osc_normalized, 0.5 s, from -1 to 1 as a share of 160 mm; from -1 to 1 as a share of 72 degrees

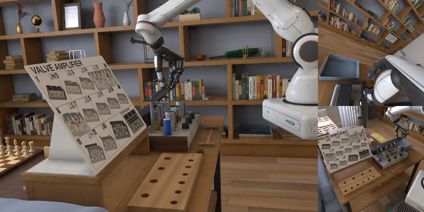R 504 -404 991, 0 1 -100, -76 -65 0, 35, tips 22 38 176, 34 95 178, 9 95 178, -14 57 94, -30 55 85. Base. Camera 699 1028 1178, -10 -98 -20, -99 12 -6

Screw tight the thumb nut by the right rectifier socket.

[-0.004, 0.002, 0.001, 0.004, 0.001, 0.536, 0.47, -0.006, 0.000, -0.001, 0.000, 0.000, 0.000, 0.000, 0.000, 0.000, 0.000, 0.000, 0.000, 0.000, 0.000, 0.000, 0.000, 0.000, 0.000]
